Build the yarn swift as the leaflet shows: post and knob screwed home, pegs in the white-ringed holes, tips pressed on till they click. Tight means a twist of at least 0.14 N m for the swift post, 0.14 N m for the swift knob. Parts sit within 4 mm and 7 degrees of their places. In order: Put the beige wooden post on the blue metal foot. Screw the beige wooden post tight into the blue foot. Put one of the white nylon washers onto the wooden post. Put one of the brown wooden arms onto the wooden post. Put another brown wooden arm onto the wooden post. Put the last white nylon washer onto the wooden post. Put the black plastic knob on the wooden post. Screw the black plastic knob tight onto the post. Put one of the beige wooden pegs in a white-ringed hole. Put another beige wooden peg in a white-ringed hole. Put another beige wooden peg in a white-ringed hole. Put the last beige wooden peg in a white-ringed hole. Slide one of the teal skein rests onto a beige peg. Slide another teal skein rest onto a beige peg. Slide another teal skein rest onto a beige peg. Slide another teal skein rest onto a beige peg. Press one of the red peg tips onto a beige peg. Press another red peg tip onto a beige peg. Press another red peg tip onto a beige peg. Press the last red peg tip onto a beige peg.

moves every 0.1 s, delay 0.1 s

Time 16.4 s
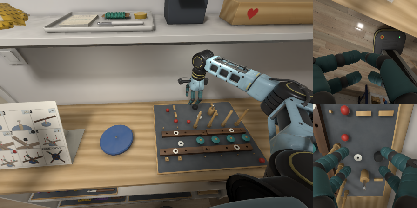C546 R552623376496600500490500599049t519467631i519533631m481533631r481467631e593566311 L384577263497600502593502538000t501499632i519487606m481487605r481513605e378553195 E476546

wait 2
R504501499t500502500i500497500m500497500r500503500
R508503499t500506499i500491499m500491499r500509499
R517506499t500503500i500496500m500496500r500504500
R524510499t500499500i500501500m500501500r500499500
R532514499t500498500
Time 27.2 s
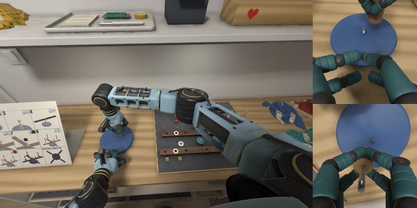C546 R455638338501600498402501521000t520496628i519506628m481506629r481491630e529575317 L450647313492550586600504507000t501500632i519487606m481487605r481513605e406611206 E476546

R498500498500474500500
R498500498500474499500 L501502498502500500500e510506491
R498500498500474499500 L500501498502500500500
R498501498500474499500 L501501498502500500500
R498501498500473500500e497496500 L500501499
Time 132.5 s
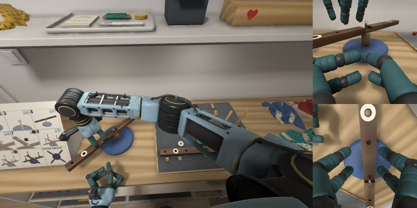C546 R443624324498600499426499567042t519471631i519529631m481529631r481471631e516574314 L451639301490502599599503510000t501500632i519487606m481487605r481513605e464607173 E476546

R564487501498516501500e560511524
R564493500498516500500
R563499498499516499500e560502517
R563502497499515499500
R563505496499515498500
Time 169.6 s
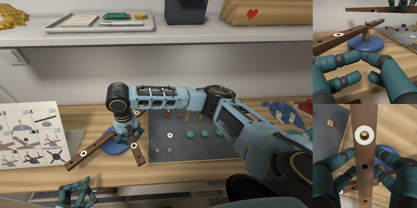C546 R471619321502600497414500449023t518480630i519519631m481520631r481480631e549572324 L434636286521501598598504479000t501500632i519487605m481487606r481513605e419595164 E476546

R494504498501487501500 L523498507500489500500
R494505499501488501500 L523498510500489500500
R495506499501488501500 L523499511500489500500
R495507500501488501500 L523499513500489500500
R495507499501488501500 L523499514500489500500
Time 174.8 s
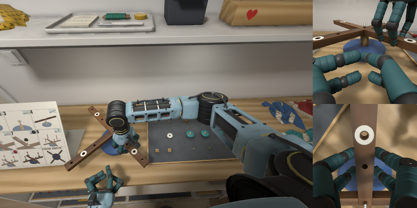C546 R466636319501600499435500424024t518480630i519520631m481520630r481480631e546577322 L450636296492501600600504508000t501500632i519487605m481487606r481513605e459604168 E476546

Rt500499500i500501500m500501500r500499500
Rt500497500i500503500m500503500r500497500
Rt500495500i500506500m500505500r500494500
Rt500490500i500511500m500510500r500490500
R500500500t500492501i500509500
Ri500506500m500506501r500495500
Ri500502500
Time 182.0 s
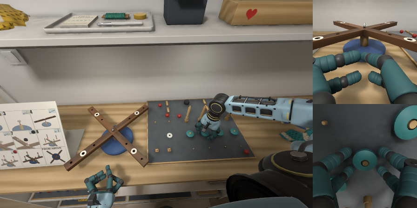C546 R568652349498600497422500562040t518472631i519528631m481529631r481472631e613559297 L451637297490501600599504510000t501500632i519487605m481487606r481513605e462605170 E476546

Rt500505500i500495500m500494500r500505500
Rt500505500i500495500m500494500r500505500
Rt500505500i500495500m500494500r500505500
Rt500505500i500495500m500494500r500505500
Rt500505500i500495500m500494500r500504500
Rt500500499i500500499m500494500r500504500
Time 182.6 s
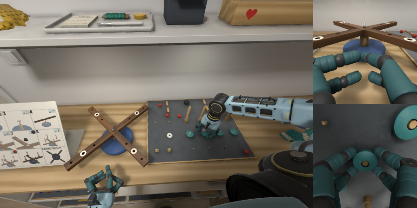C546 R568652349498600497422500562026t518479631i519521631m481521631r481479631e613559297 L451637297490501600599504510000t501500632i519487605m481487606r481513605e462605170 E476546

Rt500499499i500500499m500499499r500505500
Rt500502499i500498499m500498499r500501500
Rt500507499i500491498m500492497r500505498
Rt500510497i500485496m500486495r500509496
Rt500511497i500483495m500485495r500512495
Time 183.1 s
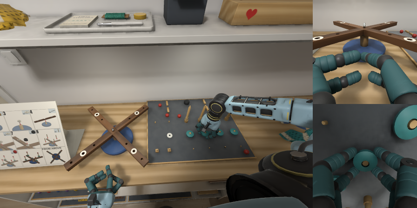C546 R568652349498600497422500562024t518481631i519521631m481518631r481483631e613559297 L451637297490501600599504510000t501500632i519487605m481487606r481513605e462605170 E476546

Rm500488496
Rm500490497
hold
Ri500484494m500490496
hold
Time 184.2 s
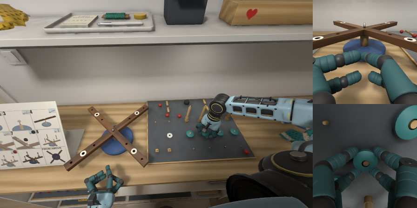C546 R568654343497600497422500563021t519482630i519520631m481514630r481487629e612561291 L451639292491501600600504509000t501500632i519487605m481487606r481513605e460607165 E476546

R507499493t499507498i500484494m500489496
R507499493m500489495
R507499493
R506500493t499505498
R506500493
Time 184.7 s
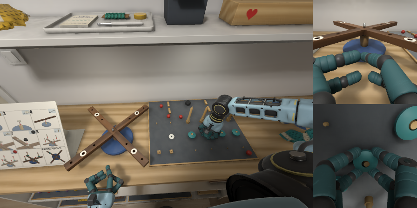C546 R570654342497600497422500563014t519487629i519518631m481512630r481489629e613559290 L451639292491501600600504509000t501500632i519487605m481487606r481513605e460607165 E476546

R507499492
R508499492i501484493
R507499492
R507499492
R506499493
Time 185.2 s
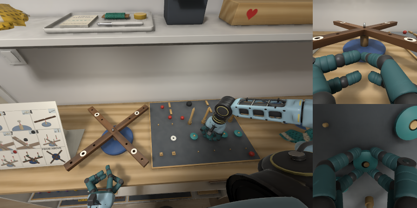C546 R572654340497600497422500563011t519488629i519515630m481511629r481491628e614557288 L451639292491501600600504509000t501500632i519487605m481487606r481513605e461607165 E476546

R507499493i501486494m501490496r501505498
R507499492
R507499492
R507500492
R506500493
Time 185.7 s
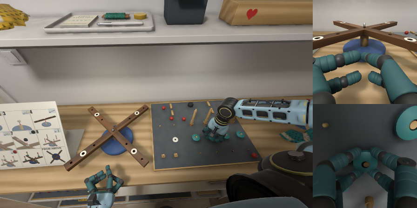C546 R575654338497600497422500563011t519488629i519515630m481511629r481491628e615555286 L451639292491501600600504509000t501500632i519487605m481487606r481513605e461607165 E476546

R506500492
R506499492
R507499492
R507499492
R506499493
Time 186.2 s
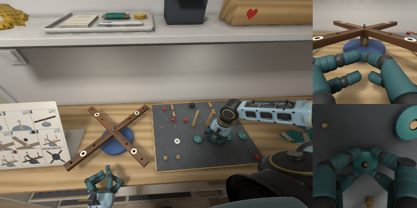C546 R577654335497600497422500563011t519488629i519515630m481511629r481491628e616553284 L451639292491501600600504509000t501500632i519487605m481487606r481513605e461607165 E476546

R505499494
R504499495
hold
hold
hold
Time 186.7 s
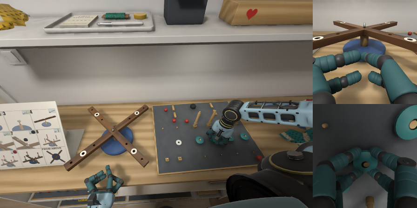C546 R579654334497600497422500563011t519488629i519515630m481511629r481490628e616552283 L451639292491501600600504509000t501500632i519487605m481487606r481513605e460607165 E476546

hold
R500499499
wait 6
Ri501486494m501491497r501506498
Rt500503499i501490496m501494498r501504499
Rt500501500i500497499m500498500r500501500
Rt500499500i500501500m500501500r500499500
Rt500497500i500503500m500503500r500497500
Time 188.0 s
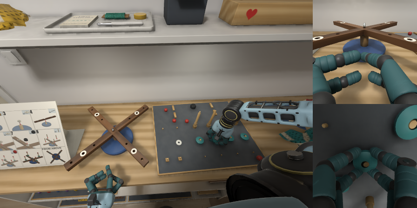C546 R578651336497600497423500563012t519487629i519515630m481511630r481490629e615549285 L450635296492501600600504508000t501500632i519487605m481487606r481513605e458604168 E476546

Rt500494500i500505500m500507500r500493500
Rt499483501i500515500m500518500r500482501
Rt499483501i500517500m500520500r500482501
Rt500489501i500513500m500516500r500487501
Rt500497501i500504501m500505501r500494501
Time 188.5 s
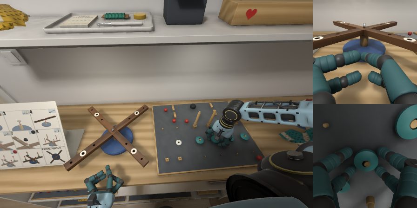C546 R579652339498600497422500562043t518471630i519530630m481529630r481474630e617550289 L451637297490501600599504510000t501500632i519487605m481487606r481513605e462605170 E476546

Ri500498501
hold
Ri500498500m500498500
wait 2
R499495498
R499489498
R498480498
R496475498
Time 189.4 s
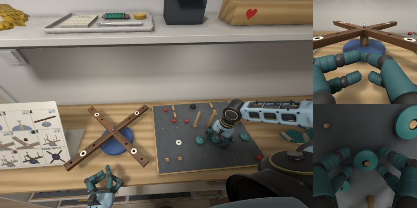C546 R578650336498600497423500563044t518470631i519530631m481530631r481470631e615548285 L449635296492501600600504508000t501500632i519487605m481487606r481513605e458604168 E476546

R491477499
R484482499
R475487500
R466490501
R456493501
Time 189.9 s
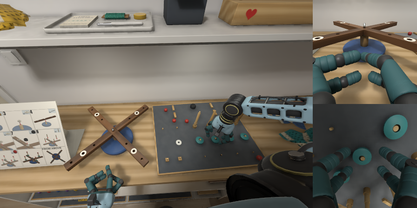C546 R576644339498600497422500562044t518470631i519530631m481530631r481470631e617548287 L451637297490501600599504510000t501500632i519487605m481487606r481513605e462605170 E476546

R448494500501501500500
R440495499
R433496499
R431497499
R433498499
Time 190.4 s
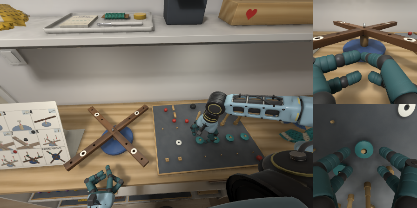C546 R556641339498600498422500563044t518470631i519530631m481530631r481470631e613557296 L451637297490501600599504510000t501500632i519487605m481487606r481513605e462605170 E476546

R444498499
R458499499
R475499499
R487499499
hold
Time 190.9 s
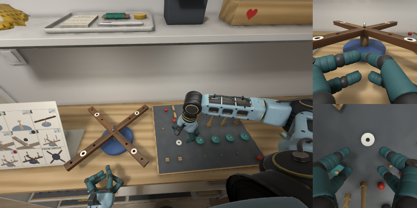C546 R535643334498600498423500563044t518470631i519530631m481530631r481470631e603571301 L451639292491501600599504509000t501500632i519487605m481487606r481513605e461607165 E476546

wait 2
Rr500499500
Rt500495501i500505501m500505501r500494501
Rt500483503i500517503m500517503r500483503
Rt500472502i500529502m500529502r500471502
Rt500471499i500531499m500531499r500469499
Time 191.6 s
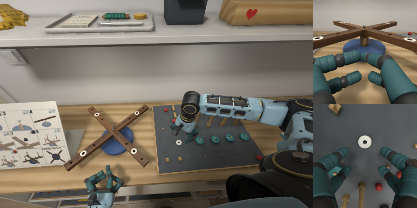C546 R533640336498600498423499564048t518468632i519532632m481532632r481468631e601568304 L450635296492501600600504508000t501500632i519487605m481487606r481513605e458604168 E476546

Rt500479497i500523497m500523497
hold
hold
hold
R500500499t500506500i500494500m500494500r500505500
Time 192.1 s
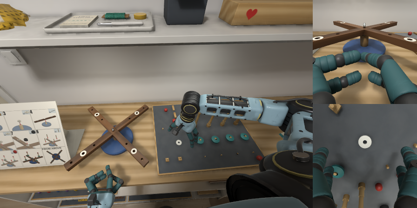C546 R533640336498600498423499564112t518434631i519566631m481566631r481435631e601568304 L450635296492501600600504508000t501500632i519487605m481487606r481513605e458604168 E476546

R500502499t500512500i500488500m500488500r500512500
R500505499i500488500m500488500
R499508499t500511500i500489500m500489500r500511500
R499512498t500511500i500489500m500489500r500510500
R499516498t500511497i500489497m500489497r500511498
R499519499t500511491i500489492m500489492r500510493
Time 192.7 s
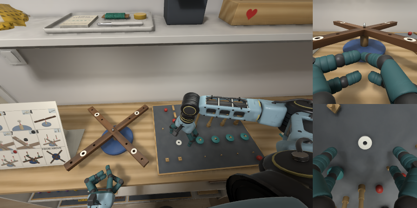C546 R533642336498600498423500564085t518450632i519551631m481551631r481449632e601569304 L450635296492501600600504508000t501500632i519487605m481487606r481513605e458604168 E476546

R500521499t500514484i500487486m500487486r500512487
R500521499t500515484i500484483m500485483r500516483
R500520499t500512487i500487486m500487486r500514485
R499517499t500505494i500491490m500491490r500510489e496504502
R499514499t500502497i500497496m500496496r500504495
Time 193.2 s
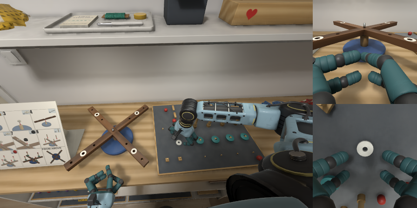C546 R533650336498600498423500564043t519471614i519530615m481531615r481469616e599572304 L450635296492501600600504508000t501500632i519487605m481487606r481513605e458604168 E476546

R499510500t500500499i500500499m500499500r500500499
R500507499t500503498i500497499m500497499r500503499
Rt500501500i500499500m500500499r500501500
Rt500502499i500496498m500496498r500504498
Rt500499500i500500499m500501499r500500499
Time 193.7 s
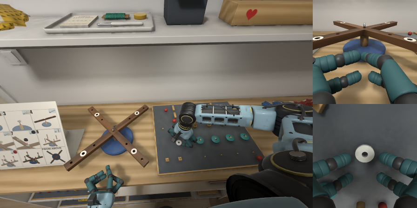C546 R533654336498600498423500564035t518475610i519526611m481526611r481474611e598573304 L450635296492501600600504508000t501500632i519487605m481487606r481513605e458604168 E476546

Rt500499500
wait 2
R499501499
R499502499
R499503499
R500503499
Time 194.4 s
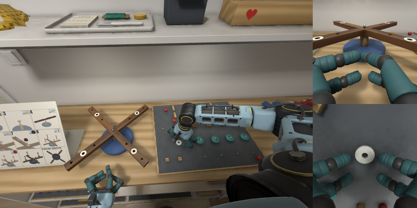C546 R533655336498600498423499564035t519474610i519526610m481526610r481474610e598574304 L450635296492501600600504508000t501500632i519487605m481487606r481513605e458604168 E476546

hold
R500502499
hold
hold
R500501499
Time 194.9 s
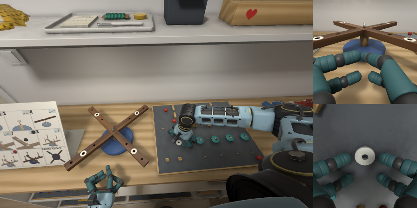C546 R533656336498600498423499564035t519474610i519526610m481526610r481474610e598574304 L450635296492501600600504508000t501500632i519487605m481487606r481513605e458604168 E476546

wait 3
Rt500504499i500496499m500496499r500504499
hold
hold
R499500499t500505499i500494499m500494499r500506499
Rt500505500i500495500
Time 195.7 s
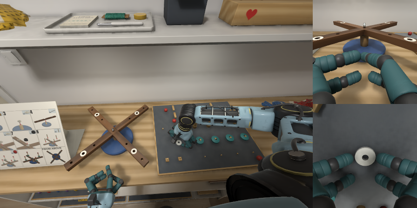C546 R533656336498600498423500564029t518478609i519523609m481523609r481477609e598574304 L450635296492501600600504508000t501500632i519487605m481487606r481513605e458604168 E476546

Rt500505500i500495500m500495500r500505500
Rt500499500i500499500m500495500r500505500
Rt500499500i500501500m500495500r500505500
R500501500m500495500r500505500
Rm500495500r500505500
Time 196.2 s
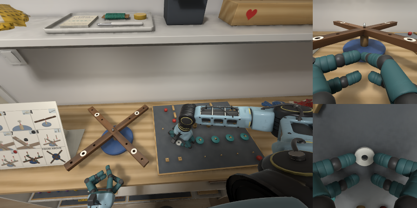C546 R535658339498600498422499563023t518480609i519519610m481516609r481484609e600576308 L451637297490501600599504510000t501500632i519487605m481487606r481513605e462605170 E476546

R500500499m500495500r500505500
Rm500495500r500505500
Rm500495500r500505500
Rm500495500r500505500
R499501499m500495500r500505500
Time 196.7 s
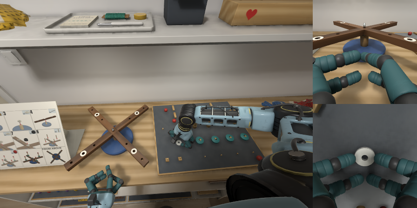C546 R535658339498600498422499563023t518480609i519520609m481509609r481491609e600576308 L451637297490501600599504510000t501500632i519487605m481487606r481513605e462605170 E476546

Rt500502499i500497499m500499499r500501499
Rt500503498i500495497m500498497r500502497
R500500499
Rt500503499i500495498m500497497r500503497
R500500500i500496499
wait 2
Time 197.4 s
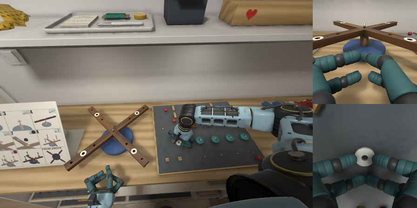C546 R535658339497600498422499563018t518483608i519517607m481506608r481494608e600576308 L451637297490501600599504510000t501500632i519487605m481487606r481513605e462605170 E476546

hold
R500501499
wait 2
R500498499
R500495499
R499492499
R499489499i500497499
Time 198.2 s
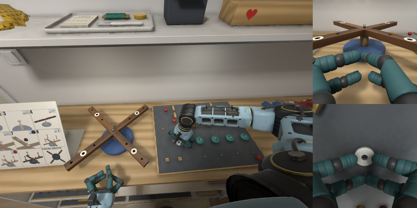C546 R533656336497600498423499564017t518483608i519517608m481506608r481494608e598574304 L450635296492501600600504508000t501500632i519487605m481487606r481513605e458604168 E476546

R499487499
R500487499t500502499
R500486499
R500487500
R500490500
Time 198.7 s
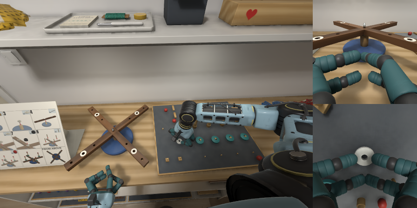C546 R533651336498600498423499564017t518483608i519516608m481506608r481494608e599572304 L450635296492501600600504508000t501500632i519487605m481487606r481513605e458604168 E476546

hold
hold
hold
hold
R498495499
R496489498
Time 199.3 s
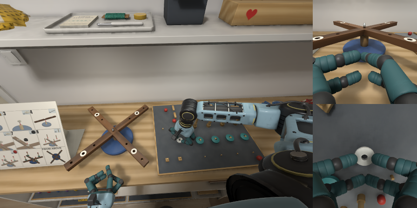C546 R533649336498600498423499564017t518483608i519516608m481506608r481494608e599571304 L450635296492501600600504508000t501500632i519487605m481487606r481513605e458604168 E476546

R492479498
R488470497
R481465498
R475463498
R469466500
